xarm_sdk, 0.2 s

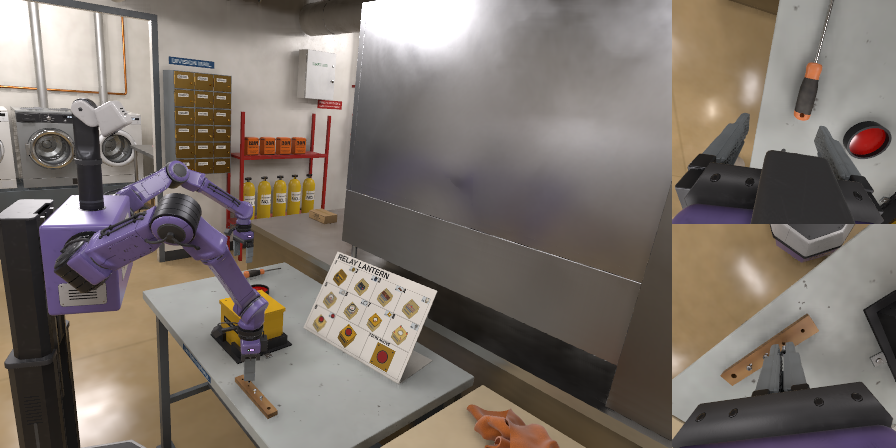R 460 -286 51, 0 0 -100, 8 100 0, 8. L 538 521 92, 0 0 -100, 41 -91 0, 94. Base. Camera 300 -1344 809, 32 90 -28, 95 -31 8
right.set_servo_cartesian([460.0, -286.5, 51.2, -179.9, 0.2, 175.2])
right.set_gripper_position(71)
left.set_servo_cartesian([538.5, 521.1, 91.8, -179.9, 0.1, 24.5])
left.set_gripper_position(850)
base.move(0.0, 0.0, 0.0)

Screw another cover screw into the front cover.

right.set_servo_cartesian([459.7, -283.5, 98.9, -180.0, 0.0, 196.0])
right.set_gripper_position(0)
left.set_servo_cartesian([537.8, 521.2, 92.2, -179.9, 0.0, 24.5])
